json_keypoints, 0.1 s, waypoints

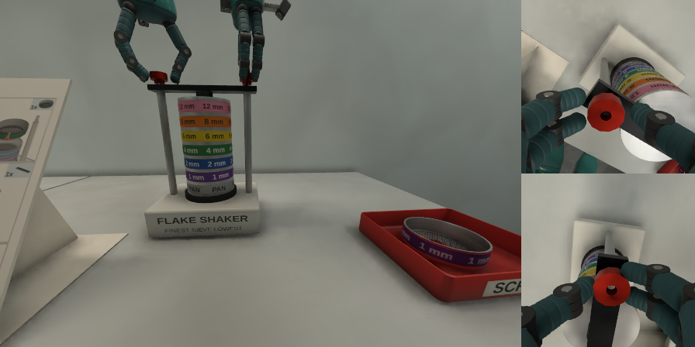R 566 -106 304, 0 0 -100, -100 2 0, 20, tips 0 -18 145, 12 18 146, -12 20 146. L 601 58 303, 1 -3 -100, 34 -94 3, 36, tips 0 27 145, 12 -26 146, -12 -26 146. Base. Head -16 14. Camera 190 -26 200, 93 -27 -25, -28 -96 0
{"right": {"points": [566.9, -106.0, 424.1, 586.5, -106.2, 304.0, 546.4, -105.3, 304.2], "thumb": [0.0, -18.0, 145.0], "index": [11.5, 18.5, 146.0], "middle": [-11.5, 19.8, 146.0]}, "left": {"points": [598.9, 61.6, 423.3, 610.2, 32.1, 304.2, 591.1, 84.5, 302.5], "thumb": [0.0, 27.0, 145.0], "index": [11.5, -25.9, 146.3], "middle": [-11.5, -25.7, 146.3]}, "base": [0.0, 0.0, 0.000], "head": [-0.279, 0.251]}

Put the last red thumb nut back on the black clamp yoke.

{"right": {"points": [568.4, -107.7, 422.1, 579.5, -113.3, 302.0, 556.8, -101.1, 302.1], "thumb": [0.0, -2.6, 138.1], "index": [11.5, 5.6, 141.9], "middle": [-11.5, 5.8, 141.3]}, "left": {"points": [600.2, 61.5, 423.5, 611.2, 31.9, 304.3, 592.3, 84.8, 302.7], "thumb": [0.0, 27.4, 144.9], "index": [11.5, -26.4, 146.3], "middle": [-11.5, -26.2, 146.3]}, "base": [-0.5, 0.6, -0.001], "head": [-0.277, 0.251]}
